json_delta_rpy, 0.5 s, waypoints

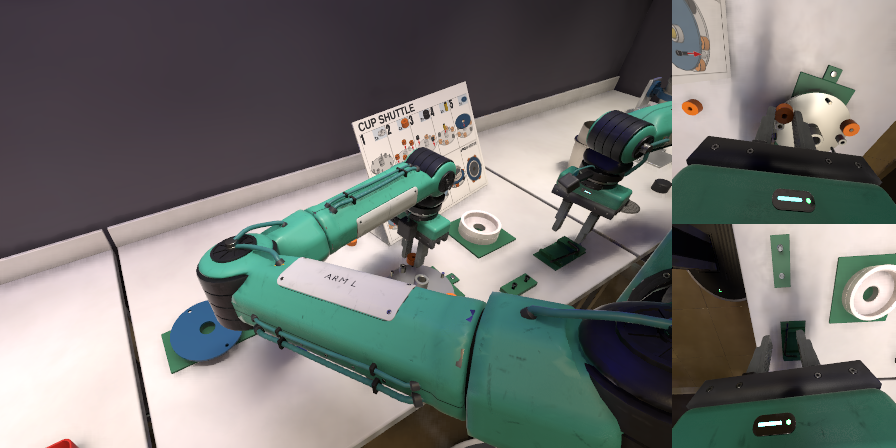R 360 -203 980, 0 0 -100, 98 17 0, 36. L 496 80 917, 0 0 -100, -99 -17 0, 25. Base. Camera 78 487 1471, 68 -36 -64, -47 -88 0

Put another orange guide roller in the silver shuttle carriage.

{"right": {"position": {"x": 0.1, "y": -0.1, "z": -0.1}, "rotation": {"roll": -0.1, "pitch": 0.0, "yaw": 0.0}}, "left": {"position": {"x": -0.2, "y": 0.4, "z": -0.9}, "grip": 0.18}}
